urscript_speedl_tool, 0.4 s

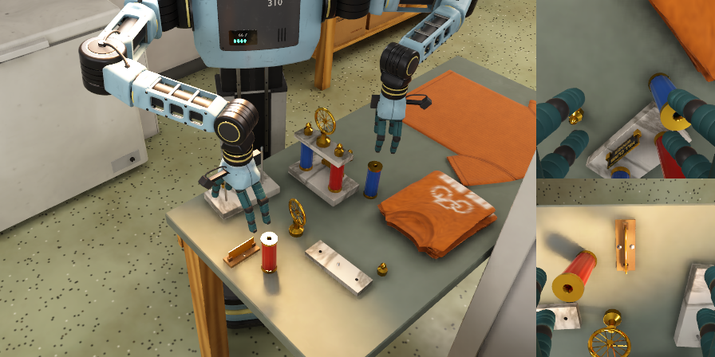R -59 819 818, 0 100 1, -64 -1 77, 112, tips 19 -66 131, 19 66 131, -19 66 131, -19 -66 131. L 294 839 1075, 0 100 0, -12 0 -99, 60, tips 19 38 131, 19 -38 131, -19 -38 131, -19 38 131. Base. Camera 985, 0 67 74, 100 0 0

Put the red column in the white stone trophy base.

speedl(in_tool([-0.008, -0.021, 0.010, 0.00, 0.00, 0.00]), a=5) # right
rq_move(18) # right
set_thumb([0.000, 0.020, 0.000]) # right
set_index([0.000, -0.019, 0.000]) # right
set_middle([0.000, -0.020, 0.000]) # right
set_ring([0.000, 0.020, 0.000]) # right
speedl(in_tool([-0.007, 0.020, 0.003, 0.00, 0.00, 0.00]), a=5) # left
rq_move(123) # left
set_thumb([0.000, -0.003, 0.000]) # left
set_index([0.000, 0.003, 0.000]) # left
set_middle([0.000, 0.003, 0.000]) # left
set_ring([0.000, -0.003, 0.000]) # left
set_base([0.000, 0.000, 0.000])
